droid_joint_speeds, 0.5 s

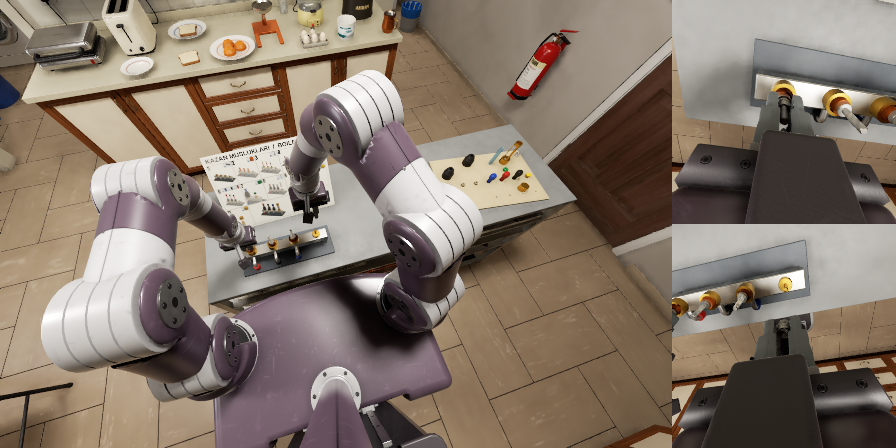R joints -23 18 34 100 0 28 24, 388 -47 1057, 0 0 -100, 0 -100 0, 15. L joints -2 14 65 90 -19 1 21, 389 179 951, 18 0 -98, 0 -100 0, 14. Torso joints 858. Base. Camera 4 -17 1714, 45 -13 -89, -27 -96 0

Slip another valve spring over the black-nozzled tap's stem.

[0.00, 0.00, 0.00, 0.00, 0.00, 0.00, 0.00, 0.87, 0.00, 0.02, -0.12, 0.11, 0.01, 0.00, -0.01, 0.71, 0.000, 0.000, 0.000, 0.000]
